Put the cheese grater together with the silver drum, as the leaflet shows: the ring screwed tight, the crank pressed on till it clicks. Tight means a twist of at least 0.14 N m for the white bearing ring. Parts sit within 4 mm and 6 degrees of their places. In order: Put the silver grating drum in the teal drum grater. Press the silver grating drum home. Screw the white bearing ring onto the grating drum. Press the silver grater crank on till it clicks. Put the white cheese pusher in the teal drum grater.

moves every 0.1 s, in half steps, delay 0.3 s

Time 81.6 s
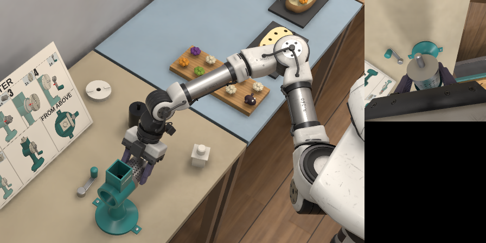C550 R504848487475590464581499442059e600767534

R497500496
hold
R500500498
hold
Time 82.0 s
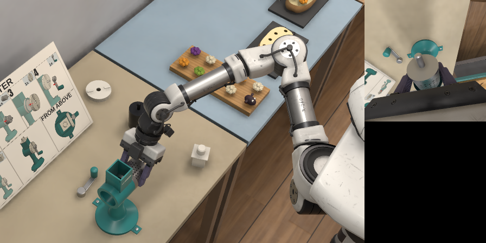C550 R503848485475590464581499442059e599767533

hold
hold
R500500500500500500515
hold
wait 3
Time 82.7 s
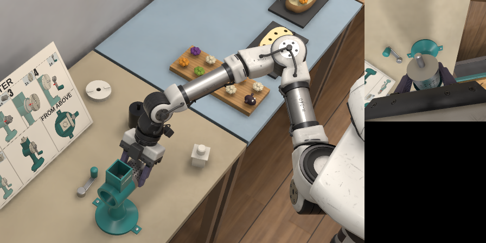C550 R502848485475590464581499442060e598767533

hold
R503498504
R508498511
R516496519
R522492528
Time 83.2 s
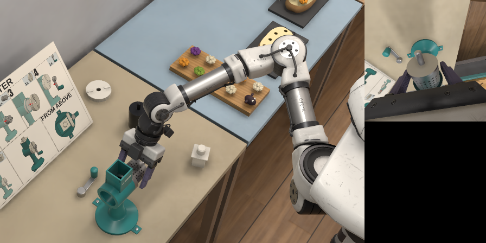C550 R502848485475590464581499442074e598767533

R525490534
R525490536
R522492530
R519494525
